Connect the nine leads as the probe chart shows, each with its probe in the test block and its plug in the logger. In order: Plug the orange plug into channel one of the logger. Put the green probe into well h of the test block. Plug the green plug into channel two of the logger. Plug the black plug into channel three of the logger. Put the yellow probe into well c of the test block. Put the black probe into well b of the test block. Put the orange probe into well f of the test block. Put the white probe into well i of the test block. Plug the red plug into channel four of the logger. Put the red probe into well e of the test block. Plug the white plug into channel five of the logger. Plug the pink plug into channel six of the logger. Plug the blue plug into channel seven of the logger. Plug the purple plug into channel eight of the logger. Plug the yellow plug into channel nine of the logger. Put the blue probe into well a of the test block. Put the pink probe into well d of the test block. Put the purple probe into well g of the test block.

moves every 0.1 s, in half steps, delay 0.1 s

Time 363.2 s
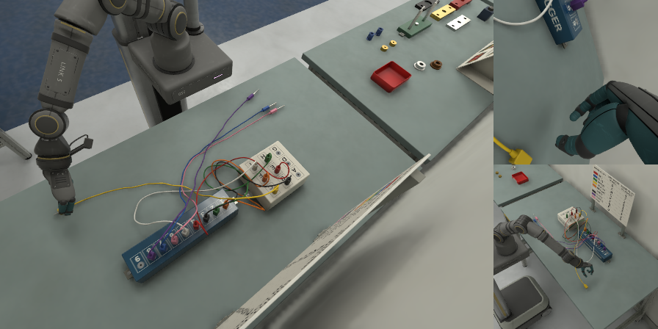C561 R401662309458587473551499414014t513521604i513558605m506537562e423579407

R469544523480480535500
R466544513480482532500
R467542503484488521500
R476542498
R487532498
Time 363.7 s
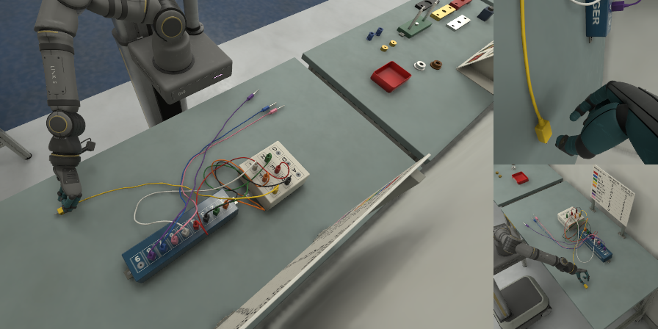C561 R394671312445572458561501421014t513521604i513558605m506537562e398595418

R496520498499498501500
hold
hold
hold
hold
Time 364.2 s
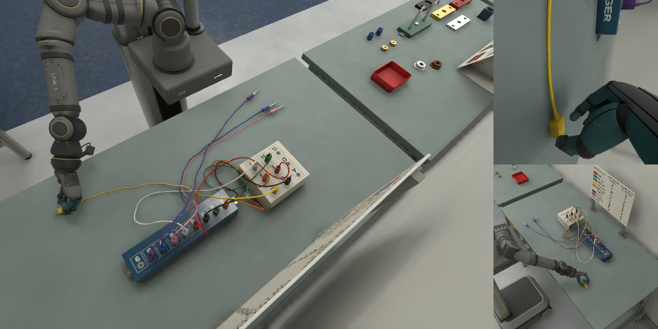C561 R393675312445571457562501422014t513521604i513558605m506537562e397598418

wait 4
R504504499
R504510499
R504516499
R501522499e487528504
R500516500
hold
